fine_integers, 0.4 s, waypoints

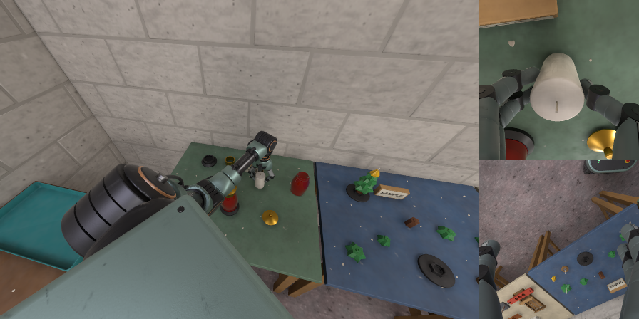R 342 -463 498, 0 0 -100, 0 100 0, 126, tips 0 -75 146, 12 74 147, -12 74 147. L 532 372 58, 0 0 -100, 41 -91 0, 39, tips 0 28 145, 12 -28 146, -12 -28 146. Base. Head 47 47. Camera 107 58 740, 46 51 -73, 74 -68 0
34181,-46298,49762,6,-31402,-18,12610,0,-7490,14558,1152,7365,14673,-1151,7366,14673,53222,37200,5779,30679,6624,38,3868,0,2791,14475,1152,-2773,14622,-1151,-2801,14626,0,0,0,8287,8127

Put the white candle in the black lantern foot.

34173,-46311,49756,7,-31408,-7,12610,0,-7487,14560,1151,7360,14675,-1152,7360,14675,51970,39595,8949,30092,8989,37,2368,0,406,13618,1152,-714,14025,-1151,-741,14029,-1,-5,-2,8270,8123
